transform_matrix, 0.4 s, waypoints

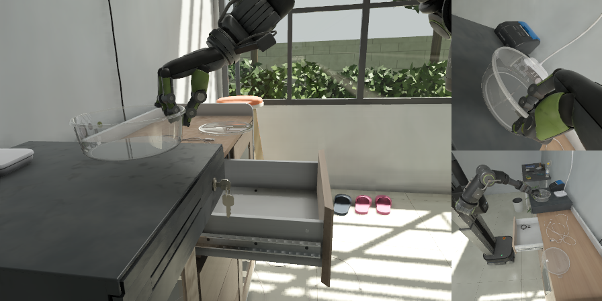R 589 146 305, 21 12 -97, 88 42 24, 3, tips 15 31 114, 25 47 106, 6 54 115, -11 55 112, -28 78 98. Camera 377 673 409, 23 -93 -29, -97 -22 -4
matrix: -0.433 0.877 0.209 0.589 0.901 0.416 0.119 0.146 0.018 0.240 -0.971 0.305; gripper: 0.003; thumb: 0.015 0.031 0.114; index: 0.025 0.047 0.106; middle: 0.006 0.054 0.115; ring: -0.011 0.055 0.112; little: -0.028 0.078 0.098

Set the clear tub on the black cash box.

matrix: -0.429 0.877 0.219 0.595 0.903 0.411 0.124 0.156 0.019 0.251 -0.968 0.297; gripper: 0.000; thumb: 0.016 0.036 0.113; index: 0.023 0.044 0.104; ring: -0.011 0.054 0.112; little: -0.028 0.077 0.099
